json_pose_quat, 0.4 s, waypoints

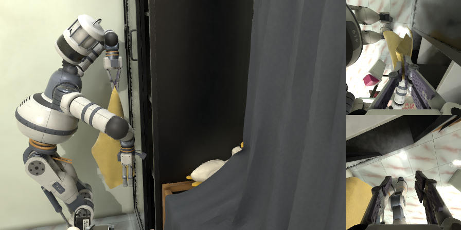R 290 -202 589, 0 -1 -100, -34 -94 1, 54. L 265 -26 994, 0 -18 -98, 100 8 -1, 3. Camera 113 -1760 1406, 23 92 -31, 97 -25 -1
{"right": {"position": [0.290, -0.202, 0.589], "rotation": [0.004, 0.985, -0.175, 0.001], "gripper": 0.054}, "left": {"position": [0.265, -0.026, 0.994], "rotation": [0.060, 0.674, 0.733, -0.065], "gripper": 0.003}}

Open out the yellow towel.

{"right": {"position": [0.291, -0.202, 0.589], "gripper": 0.070}, "left": {"position": [0.265, -0.026, 0.995], "rotation": [0.059, 0.673, 0.734, -0.066], "gripper": 0.000}}
